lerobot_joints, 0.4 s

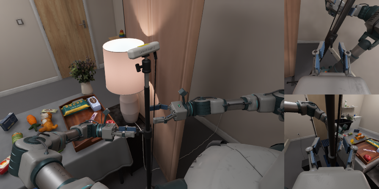R joints 74 49 -91 119 13 13 -120, 420 33 1234, 13 99 0, 99 -13 0, 68. L joints 86 42 -122 76 12 81 -101, 449 126 1126, -37 -93 0, -85 34 41, 43. Torso joints 518. Base. Camera -62 214 1702, 78 -22 -58, -29 -96 -4
{"right_j1.pos": 74.2, "right_j2.pos": 49.0, "right_j3.pos": -91.0, "right_j4.pos": 119.4, "right_j5.pos": 13.3, "right_j6.pos": 13.0, "right_j7.pos": -119.6, "right_grip.pos": 70, "left_j1.pos": 85.7, "left_j2.pos": 42.2, "left_j3.pos": -122.4, "left_j4.pos": 75.9, "left_j5.pos": 12.4, "left_j6.pos": 81.0, "left_j7.pos": -101.4, "left_grip.pos": 45, "t1.pos": 517.8, "forward.pos": 0.0, "left.pos": 0.0, "turn_left.pos": 0.0}

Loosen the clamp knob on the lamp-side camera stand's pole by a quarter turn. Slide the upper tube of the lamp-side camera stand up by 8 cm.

{"right_j1.pos": 72.1, "right_j2.pos": 44.4, "right_j3.pos": -88.7, "right_j4.pos": 118.1, "right_j5.pos": 13.0, "right_j6.pos": 9.3, "right_j7.pos": -120.0, "right_grip.pos": 60, "left_j1.pos": 86.3, "left_j2.pos": 41.6, "left_j3.pos": -122.9, "left_j4.pos": 79.7, "left_j5.pos": 13.4, "left_j6.pos": 76.6, "left_j7.pos": -102.6, "left_grip.pos": 37, "t1.pos": 517.4, "forward.pos": 0.0, "left.pos": 0.1, "turn_left.pos": 0.0}
